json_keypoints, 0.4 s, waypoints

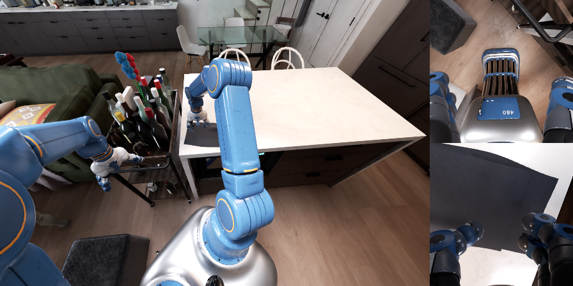R 471 -446 90, 1 1 -100, 71 71 1, 43, tips 0 -33 115, 15 33 117, -15 32 116. L 447 -25 195, 0 0 -100, 0 -100 0, 115, tips 0 72 116, 15 -71 117, -15 -71 117. Camera 28 -58 684, 39 -47 -79, -77 -64 0
{"right": {"points": [470.4, -446.6, 210.3, 448.9, -468.2, 90.0, 493.4, -423.8, 90.5], "thumb": [0.0, -32.7, 114.8], "index": [14.9, 33.2, 116.7], "middle": [-15.2, 32.4, 116.5]}, "left": {"points": [446.9, -25.5, 314.9, 446.9, -92.8, 195.0, 446.9, 41.8, 194.9], "thumb": [0.0, 72.0, 115.6], "index": [15.2, -70.6, 117.3], "middle": [-15.2, -70.6, 117.3]}}

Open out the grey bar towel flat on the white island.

{"right": {"points": [475.2, -452.4, 196.1, 451.8, -472.7, 75.6, 501.9, -429.7, 76.7], "thumb": [0.0, -35.3, 115.7], "index": [14.9, 33.5, 117.3], "middle": [-15.2, 33.4, 117.1]}, "left": {"points": [447.0, -25.3, 314.8, 447.0, -92.6, 194.8, 447.0, 42.0, 194.8]}}
